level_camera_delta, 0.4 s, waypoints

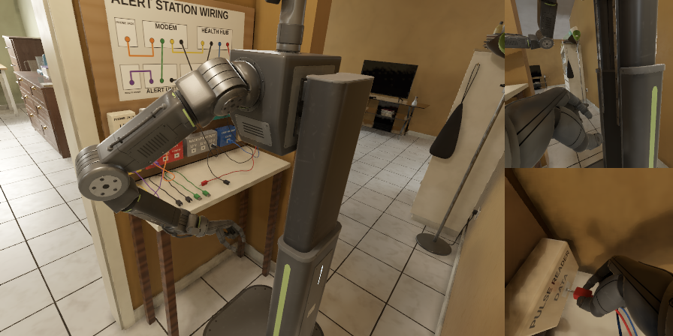R 21 475 1361, -67 72 19, 64 42 65, 5, tips 13 26 104, 13 49 106, 6 38 52, -8 36 47, -18 35 42. L -5 584 641, 66 69 -28, -66 37 -65, 16, tips 13 -19 104, 13 -60 105, 5 -36 62, -8 -34 56, -18 -33 50. Base. Camera 1386, 3 44 90, 100 -7 0

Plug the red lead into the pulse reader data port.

R497501504500500500495t502518494i503481492m500500500r500500500l500500500 L500500500500500500501t500500500i500500500m500500500r500500499l500500500 B500500500
